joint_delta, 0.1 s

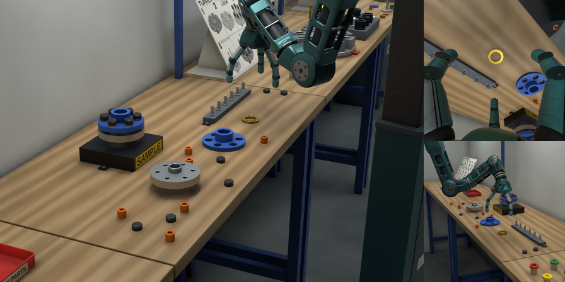R joints 14 10 116 -32 -99 -138, 423 -143 136, 0 0 -100, -36 93 0, 137, tips 0 -77 153, 66 38 153, -66 38 153. Torso joints 794. Base. Camera -645 1513 760, 55 -74 -39, -80 -60 1

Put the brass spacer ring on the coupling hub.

R487484474497530532483t500508500i491495500m509495500 B500500500
